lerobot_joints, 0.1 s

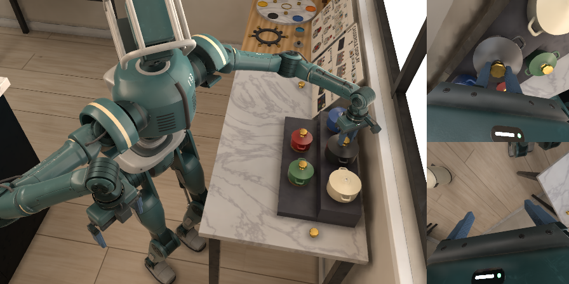R joints 51 92 -17 126 -68 116 -140, 275 -381 379, 0 0 -100, 0 100 0, 110. L joints 69 51 -60 66 73 -96 161, 546 426 188, 0 0 -100, -49 -87 0, 31. Torso joints 458. Base. Camera 737 -598 1216, -41 52 -75, 78 63 1
{"right_j1.pos": 50.6, "right_j2.pos": 91.9, "right_j3.pos": -17.1, "right_j4.pos": 126.0, "right_j5.pos": -67.7, "right_j6.pos": 115.7, "right_j7.pos": -139.9, "right_grip.pos": 100, "left_j1.pos": 69.3, "left_j2.pos": 51.1, "left_j3.pos": -60.3, "left_j4.pos": 65.5, "left_j5.pos": 72.7, "left_j6.pos": -96.4, "left_j7.pos": 161.0, "left_grip.pos": 28, "t1.pos": 458.0, "forward.pos": 0.0, "left.pos": 0.0, "turn_left.pos": 0.0}

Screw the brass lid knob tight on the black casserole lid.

{"right_j1.pos": 50.6, "right_j2.pos": 91.8, "right_j3.pos": -17.1, "right_j4.pos": 126.0, "right_j5.pos": -67.8, "right_j6.pos": 115.8, "right_j7.pos": -139.8, "right_grip.pos": 100, "left_j1.pos": 69.1, "left_j2.pos": 51.0, "left_j3.pos": -60.5, "left_j4.pos": 65.4, "left_j5.pos": 72.7, "left_j6.pos": -96.1, "left_j7.pos": 158.0, "left_grip.pos": 0, "t1.pos": 458.0, "forward.pos": -0.1, "left.pos": -0.2, "turn_left.pos": 0.0}
